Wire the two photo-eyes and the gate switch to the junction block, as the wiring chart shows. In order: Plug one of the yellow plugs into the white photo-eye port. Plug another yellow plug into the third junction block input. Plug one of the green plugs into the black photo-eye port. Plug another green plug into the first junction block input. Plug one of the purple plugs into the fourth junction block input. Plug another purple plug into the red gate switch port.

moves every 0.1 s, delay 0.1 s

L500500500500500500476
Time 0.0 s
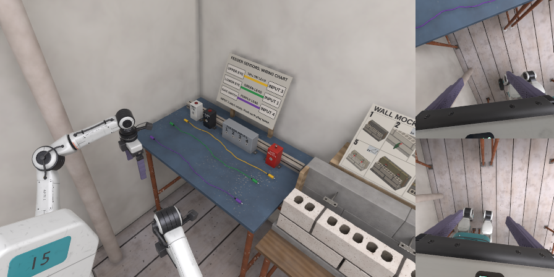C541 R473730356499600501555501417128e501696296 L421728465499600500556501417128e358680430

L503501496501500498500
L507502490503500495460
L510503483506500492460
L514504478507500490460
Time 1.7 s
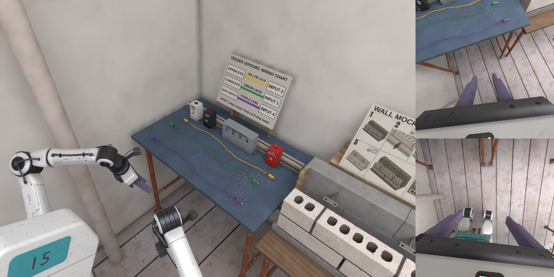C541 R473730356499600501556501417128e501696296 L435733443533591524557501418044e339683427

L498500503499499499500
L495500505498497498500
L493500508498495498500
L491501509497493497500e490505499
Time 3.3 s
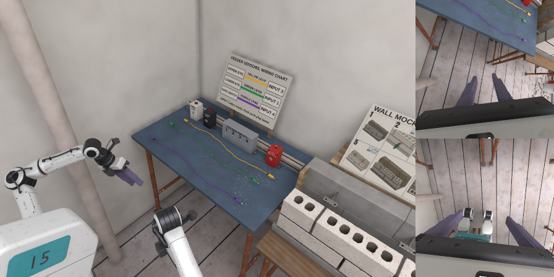C541 R473730356499600501556501417128e501696296 L420747456550587505582455464044e320709430

L513523489484494495500e506533510
L518523484484496496500
L524521479484498497500e516531514
Re501499500 L528520474485499498500e522530515
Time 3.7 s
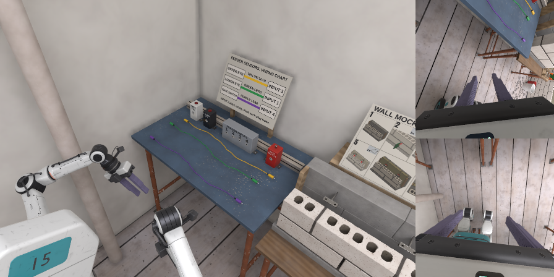C541 R473730356499600501555501417128e501697296 L426756451555583490580444481044e322723435

Re501501500 L531518469486501500500e526525515
L535515462487503501500e533520516
L535513460489504503500e536513516
L532511459491505504500e538507514
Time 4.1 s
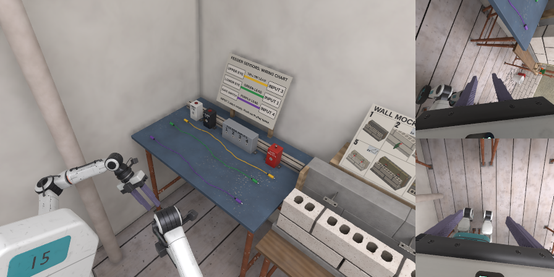C541 R473730356499600501556501417128e501696296 L441765435555578470580441493044e333735441

L530508459494506505500e539501512
L526509458496506507500e540494510
L523509459499506508500e540488509
Re499501500 L519509463502505509500e540484506
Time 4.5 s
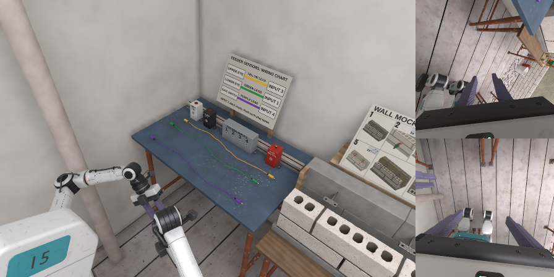C541 R473730356499600501556501417128e501696296 L454769417544580459585449490044e351735447

Re500498500 L514508468504504510500e539479503
L510509472506503510500e536473500
L507511480509502510500e533470497
L504511487511501510500e530466494
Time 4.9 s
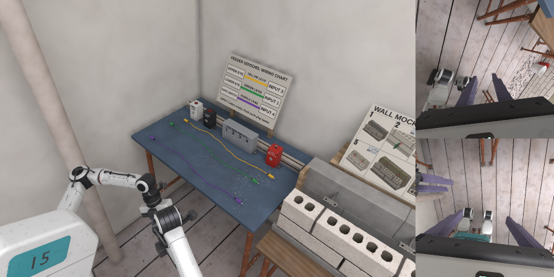C541 R473730356499600501556501417128e501696296 L459773404528589464591463482044e368726448

L501510494513499509500e527465491
L499508502514498509500e523463489
L497507509515497508500e520463486
L496504515516496507500e516464484
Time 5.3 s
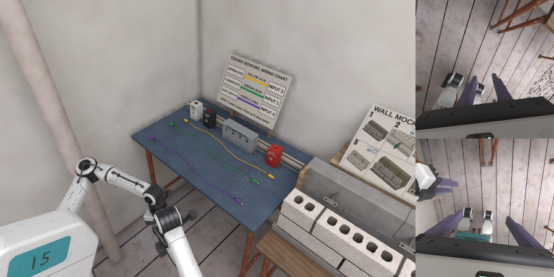C541 R473730356499600501556501417128e501696296 L459777403515597483596481478044e381711445

L494502519516495506500e514465482
L494499523516493506500e511466481
L494496525515493505500e509469481
L494493526515493503500e506471481
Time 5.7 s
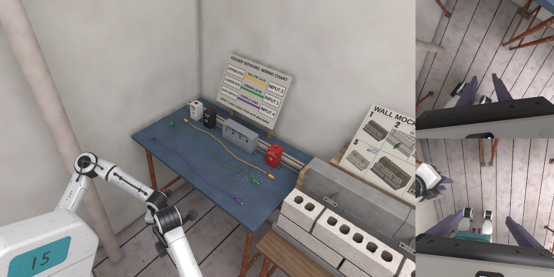C541 R473730356499600501556501417128e501696296 L457777411506600508599495484044e387695437

L494491527514493502500e504473481
L493490526513493502500e503477482
L494489524512493501500e502480483
L494489521510494501500e501483485
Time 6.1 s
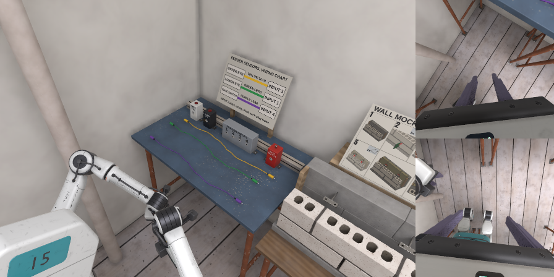C541 R473730356499600501556501417128e501696296 L454773423501596528600500494044e389684429

L494490518508495501500e500486487
L495491515507496500500
L497493512506497500500e500491491
L498495507504498500500
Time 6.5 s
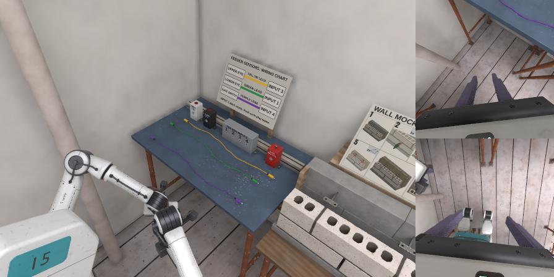C541 R473730356499600501555501417128e501697296 L452769430499592538600501501044e388678424

L499497503
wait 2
L500500500
hold
R500499500 L500499500
R500494500e500493500 L500494500e501493499
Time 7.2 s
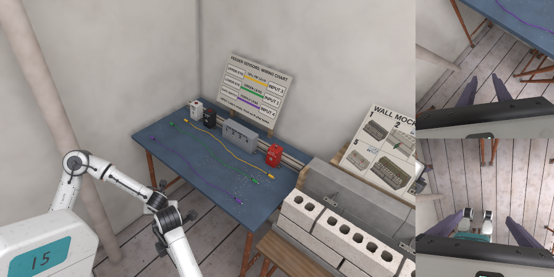C541 R473730356499600501556501417128e501696296 L451768432498591541600501503044e388676422

R500486500e500485500 L500486500e502485499
R500479500e500479500 L500479500e501479499
R500475500e499477500 L500475500e500478499
R500474500e498477501 L500474500e499478499
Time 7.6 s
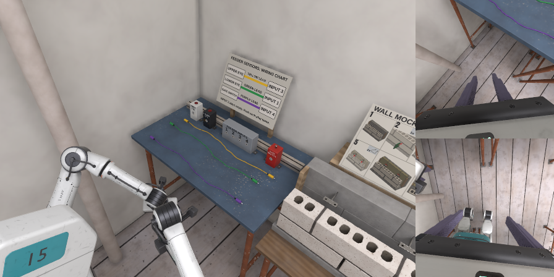C541 R473724356499600501555501417128e501691296 L451762432498591541600501503044e388671422

R500478500e499479500 L500477500e500480500
R500480500e500480500 L500480500e501481500
R500480500e500480500 L500481500e501480500
R500480500e500480500 L500480500e501480500
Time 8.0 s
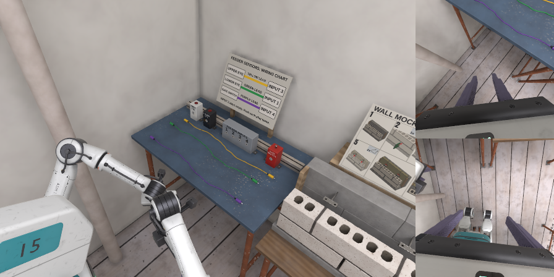C541 R473714356499600501556501417128e501681296 L451752432498591541600501503044e388661422

R500481500e500480500 L500480500e501480500
R500484500e501482499 L500484500e503481500
R500491500e502488499 L500492500e504486500
hold
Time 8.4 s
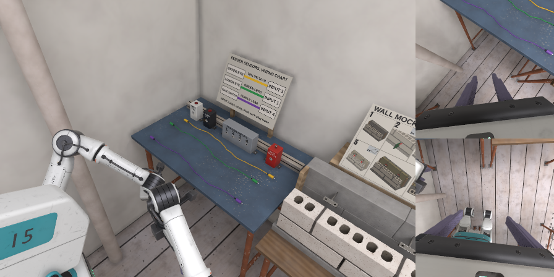C541 R473706356499600501556501417128e501672296 L451743432498591541600501503044e388652422

hold
hold
hold
L500499500
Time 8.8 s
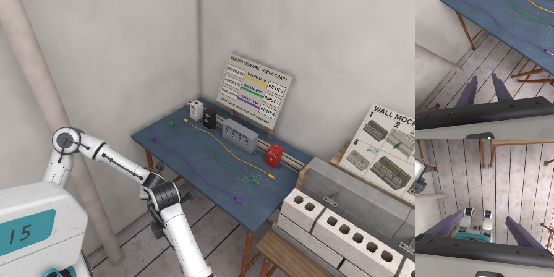C541 R473705356499600501555501417128e501671296 L451743432498591541600501503044e388651422

B501500504
B502500516
B505500531
R499500501 L499500501 B507500546
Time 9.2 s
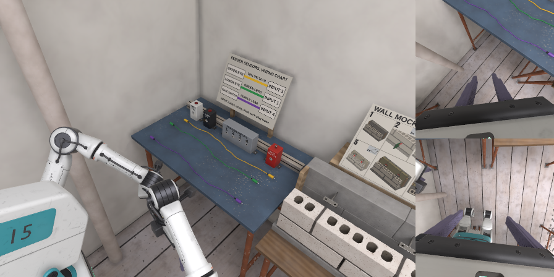C541 R473705357499600501557501418128e502671298 L450743433497591541600501505044e387651422

B509501557
L499500501 B510501565
R499500501 B510501570
R500500501 L499500500 B510500571
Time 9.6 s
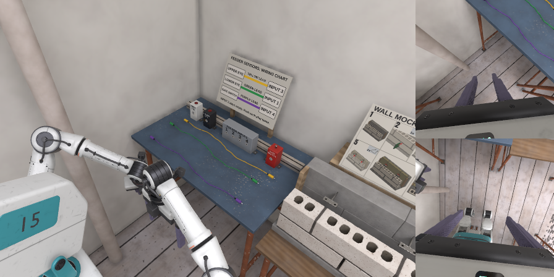C541 R466705376499600501572501430128e506671319 L429743445489591540597501524044e371651423

B510500567
B509500560
B508501550
B506501537
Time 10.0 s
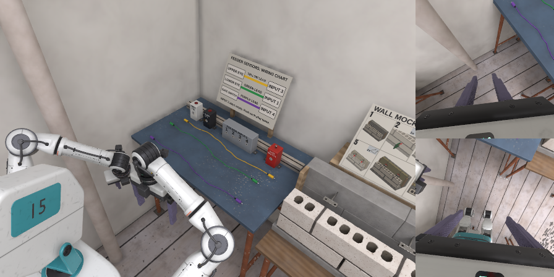C541 R456705392499600500584501446128e506671346 L405743453482591537591501542044e353651419

L501500500 B503500522
R501500499 B502500508
L502499499 B506500500
B514500499
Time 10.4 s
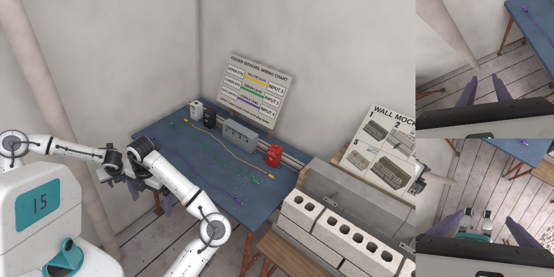C541 R452705397499600500587501451128e504671356 L399743455480591536588501547044e346651417

B524500500
B533500500
B541500500
R501500500 B548500500
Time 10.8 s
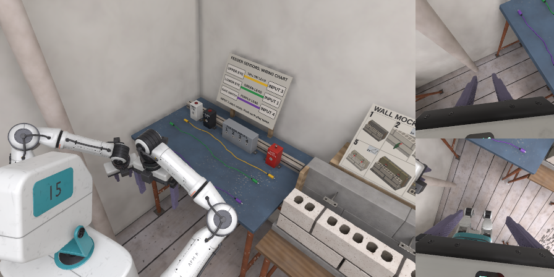C541 R458705407499600501587501451128e509671364 L404743465480591536588501547044e351651426

B555500500
B560500500
B564500500
B566500500
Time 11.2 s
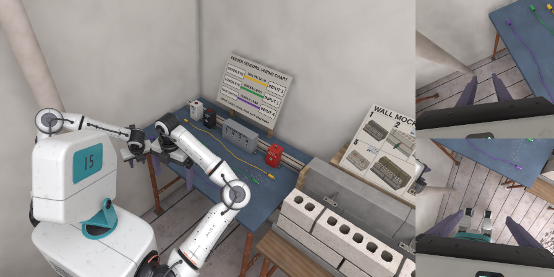C541 R470705428499600501587501451128e520671384 L416743487480591536588501547044e362651446

B568500500
B568500500
B568500500
B566500500
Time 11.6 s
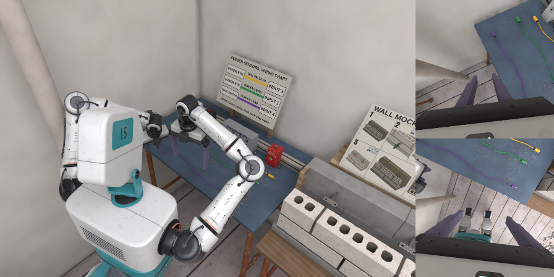C541 R482705452499600500587501451128e534671411 L429743510480591536588501547044e376651473

B562500500
B557500500
B552500500
B545500500
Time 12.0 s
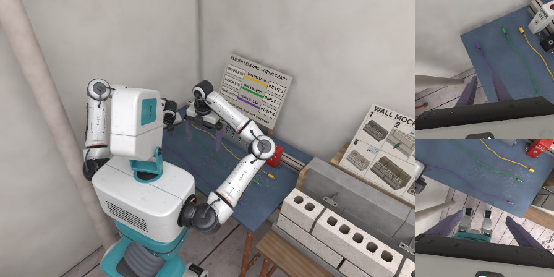C541 R495705476499600500587501451128e547671435 L442743534480591536588501547044e389651497

B538500500
B530500500
B521500500
B511500500
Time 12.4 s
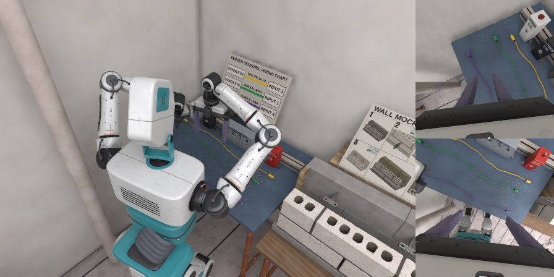C541 R504705493499600500587501451128e555671450 L450743551480591536588501547044e398651512

B504500497
B504500486
B508500468
R502501501 L502501501 B513499452
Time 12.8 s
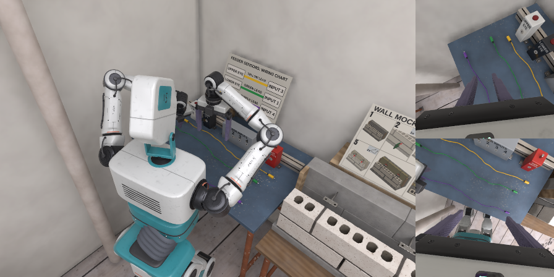C541 R507705493499600501585501448128e557671452 L455743553481591537589501545044e401651516

L503501500500500501500 B516499443
B516499440
B514500445
B511500456
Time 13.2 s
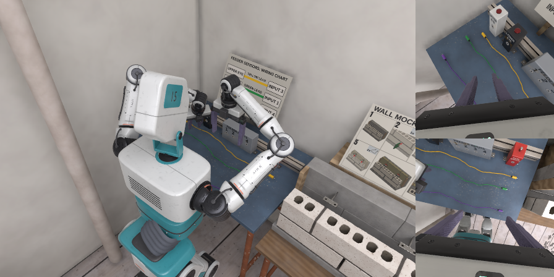C541 R523705487499600501575501434128e565671439 L482743555487591539596502529044e421651528

B507500472
L499500501
L498499501
hold
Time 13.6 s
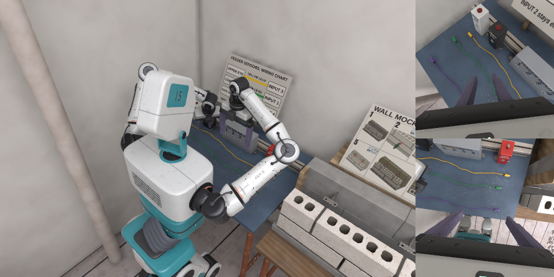C541 R529705484499600501570501429128e567671431 L493743555489591540598502522044e433651533

hold
hold
L495503510500497500503e494508509
L489506520499495500497e488517518
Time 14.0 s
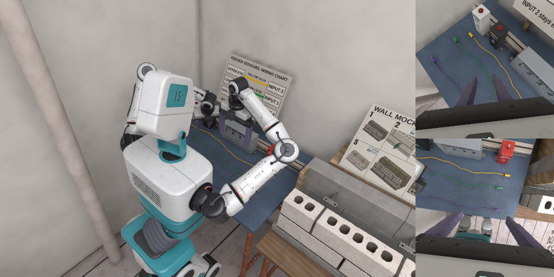C541 R528705484499600501571501429128e567671431 L492743555490591540598501522044e432651533

L485509530498493499500e482526525
L482510535499491499495e479533527
L481511537499490499500e480537526
L481511538499490499493e481537522
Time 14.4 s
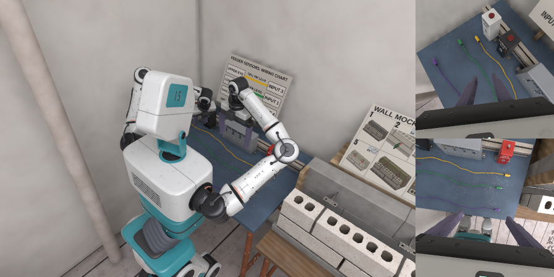C541 R528705484499600501571501429128e567671431 L485747568486592537594501534039e425662543

L480511539499490499500e484534518
L480511538499490500500
L481511537499490500500
L481511536499490499500
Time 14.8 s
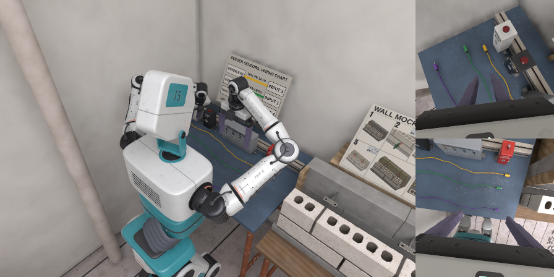C541 R528705484499600501571501429128e567671431 L477751583482593532589501547036e418676550

L480511537499490499500e494516505
L481510537499491499503
L482510534500492499500
L485508530500492499500
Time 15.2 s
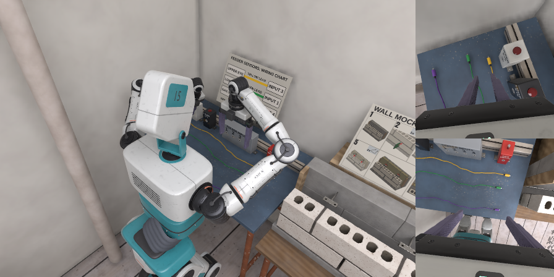C541 R528705484499600501571501429128e567671431 L468756601478594526580502561036e417682553

L488507524500494500500
L492505517500496500496
L496502509
hold
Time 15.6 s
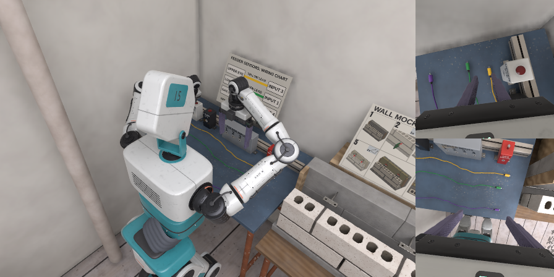C541 R528705484499600501571501429128e567671431 L464759609477594523574502567039e418686554

hold
hold
hold
hold
L500506504500499499500
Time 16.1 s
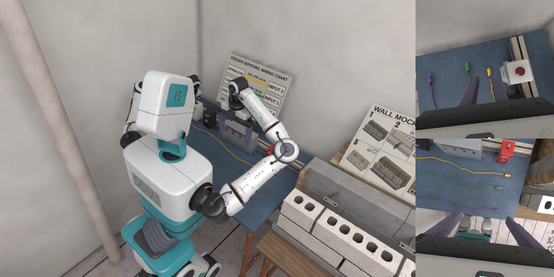C541 R528705484499600501571501429128e567671431 L463759610477594524574501567034e419686554

L500513509499499499500
L499520512498498499500
L500523513499498498500
L500524510499499498500
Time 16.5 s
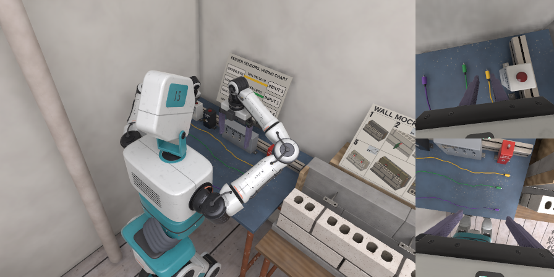C541 R528705484499600501571501429128e567671431 L463765614477595521573502569034e421689554

L500525506499499498500
L500526503499499498500
L501525502
L501519501
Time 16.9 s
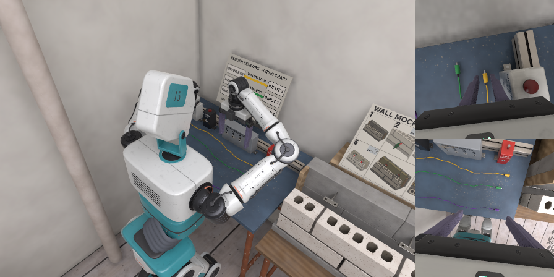C541 R528705484499600501571501429128e567671431 L463775616479596520572501570034e423695555

L500512500
L500505500
L500502500
hold
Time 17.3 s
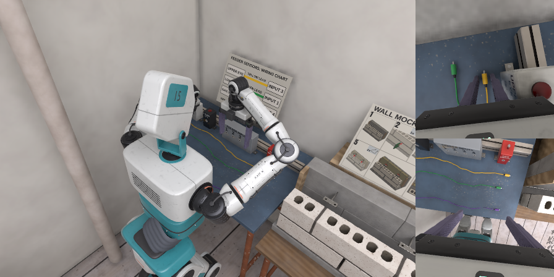C541 R528705484499600501571501429128e567671431 L463781617480596520572501570034e424698556

hold
hold
L500500499500501501466
hold
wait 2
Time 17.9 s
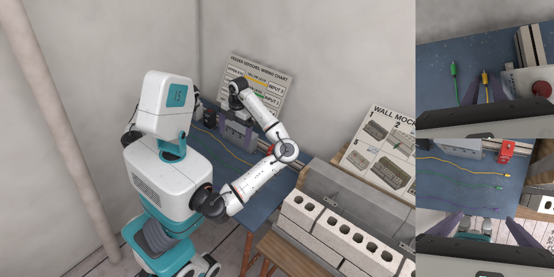C541 R528705484499600501571501429128e567671431 L463781616479596520572501569019e424698556

hold
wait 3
L500494499500504500500
L500487498500508500500
L500483498500512499500e486487499
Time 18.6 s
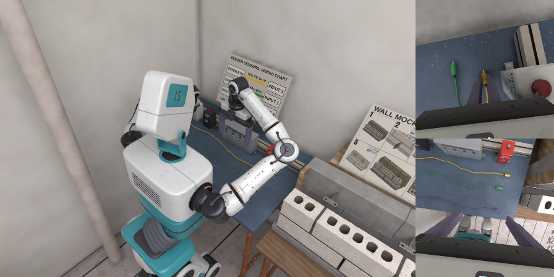C541 R528705484499600501571501429128e567671431 L463781616479596520573501569013e423698556

L501484498500515499500
L501488498499515500500
L501493499499515500500
L501496499500516500500
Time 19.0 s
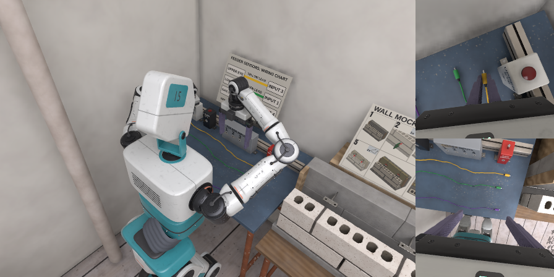C541 R528705484499600501571501429128e567672431 L463774616485596524586501551013e417693555

L502496500500516500500
L501495500500515500500
L501496500500515500500
L501497500500516500500
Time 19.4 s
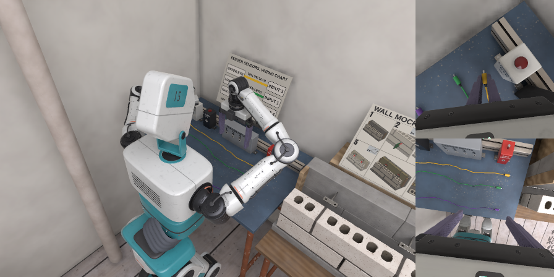C541 R528705484499600501571501429128e567672431 L464772616491596527596501529013e412693555

L502497500500516500500
L502497500500515500500
L502497500500515500500e492497498
L501498499500516500500
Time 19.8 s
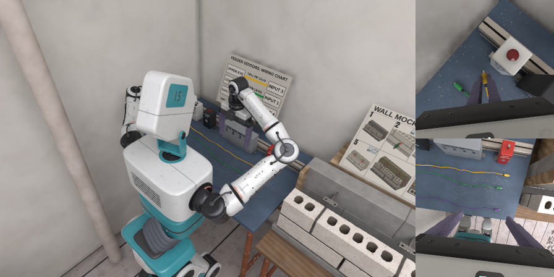C541 R528705484499600501571501429128e567672431 L465771616498596528600501505013e407693554

L501498499500516500500
L502499499500516500500
L501499499500516500500
L501499499500515500500
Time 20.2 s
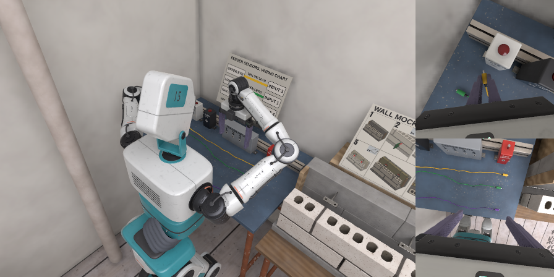C541 R528705484499600501571501429128e567672431 L465770617505596528598501481013e403693553

L501499500500515500500
L502500500500516500500
L501501500500516500500
L501500500500515500500
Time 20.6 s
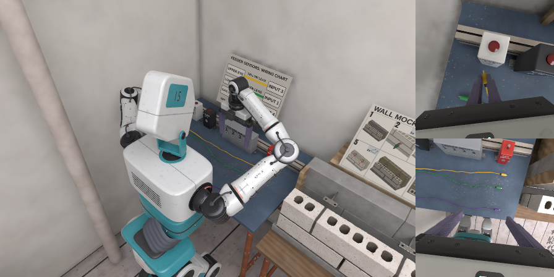C541 R528705484499600501571501429128e567672431 L466769617511596526591501458013e400694553

L503499501500515500500
L503500501500514500500e501499500
L503500501500513500500
L502499501500510500500
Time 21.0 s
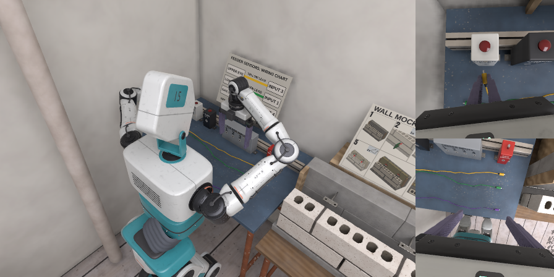C541 R528705484499600501571501429128e567672431 L467770617517596523579501438013e399695553

L502500501500507500500
hold
L500500500500501500500
hold
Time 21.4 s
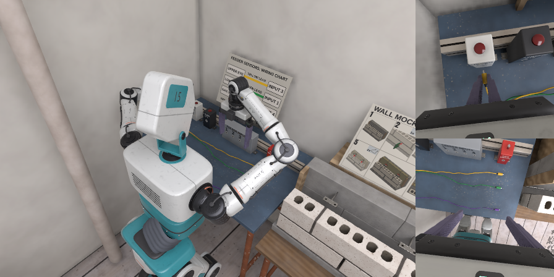C541 R528705484499600501571501429128e567672431 L468769618519596521571501430013e400696553

hold
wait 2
L502500501
L503500502
L504500502
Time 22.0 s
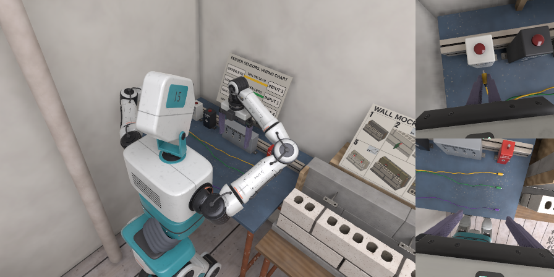C541 R528705484499600501571501429128e567672431 L469769618519596521571501430013e400696553

L503500502
L503500503
L503500503
hold
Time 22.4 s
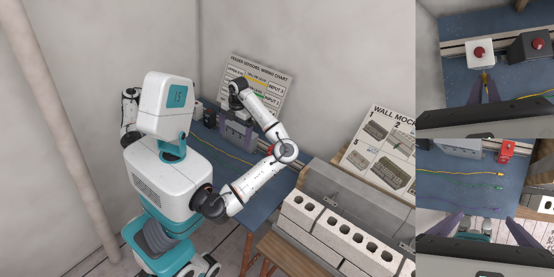C541 R528705484499600501571501429128e567672431 L470770619519596521571501430013e402696553

hold
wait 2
L501500501
L501499502
L502500503
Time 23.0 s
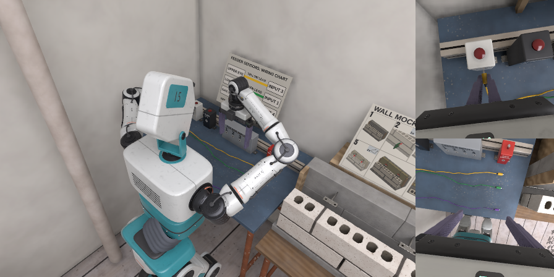C541 R528705484499600501571501429128e567672431 L470769620519596521571501430013e403696554

L502500503
L502499503
L502499503
L502499503501500500500
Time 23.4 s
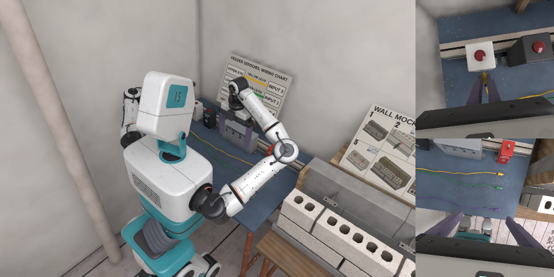C541 R528705484499600501571501429128e567672431 L471770620519596520571501430013e405696554

hold
hold
L502499503
L503500503
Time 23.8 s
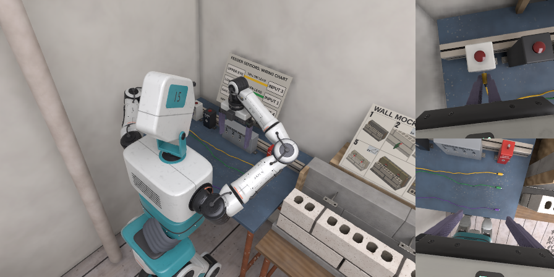C541 R528705484499600501571501429128e567672431 L471770621519596520571501429013e405696554

L503500504
L504500504
L504500504
L504500505
